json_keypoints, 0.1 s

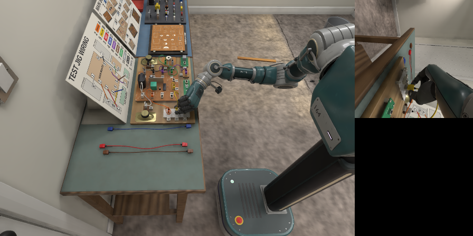R 473 -241 828, 81 7 -59, 0 99 12, 3, tips 14 34 124, 16 60 126, 7 45 63, -10 43 56, -22 41 51. Base. Camera 498 308 1550, -3 -57 -82, -100 3 1
{"arm": {"points": [376.3, -249.5, 898.3, 472.9, -252.0, 826.4, 472.9, -229.3, 829.2], "thumb": [13.8, 34.4, 124.2], "index": [15.7, 59.7, 125.6], "middle": [6.9, 44.8, 62.8], "ring": [-10.1, 42.6, 55.9], "little": [-21.6, 41.4, 51.2]}, "base": [0.0, 0.0, 0.000]}

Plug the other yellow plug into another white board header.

{"arm": {"points": [376.3, -250.2, 895.8, 472.2, -250.9, 822.9, 472.4, -231.1, 825.7], "thumb": [17.6, 50.5, 119.0], "index": [18.6, 43.0, 119.4], "middle": [6.9, 44.8, 62.7], "ring": [-10.6, 42.2, 56.4], "little": [-20.9, 40.6, 52.0]}, "base": [0.0, -0.1, 0.000]}
